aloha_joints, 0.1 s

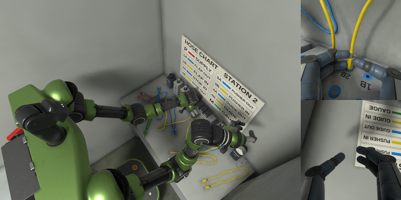R joints 1 42 130 -38 -101 -118, 643 -297 514, 82 0 -57, -15 97 -21, 24, tips 0 -21 145, 12 20 147, -12 20 147. L joints -15 40 53 -16 -93 -73, 697 33 39, 9 -42 -91, 0 91 -42, 5, tips 0 11 127, 12 -10 130, -12 -12 130. Torso joints 628. Base. Camera 212 -380 1277, 22 48 -85, 83 -54 -10
[-0.260, 0.706, 0.921, -0.279, -1.623, -1.282, 0.04, 0.000, 0.011, 0.127, 0.012, -0.010, 0.130, -0.012, -0.012, 0.130, 0.020, 0.727, 2.263, -0.664, -1.758, -2.062, 0.19, 0.000, -0.021, 0.145, 0.012, 0.020, 0.147, -0.012, 0.020, 0.147, 0.628, 0.000, 0.000, 0.000]

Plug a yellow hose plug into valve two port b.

[-0.257, 0.730, 0.879, -0.278, -1.603, -1.277, 0.00, 0.000, -0.002, 0.119, 0.012, 0.001, 0.123, -0.012, 0.000, 0.124, 0.020, 0.727, 2.258, -0.663, -1.755, -2.060, 0.19, 0.000, -0.021, 0.145, 0.012, 0.019, 0.147, -0.012, 0.020, 0.147, 0.628, 0.000, 0.000, 0.000]
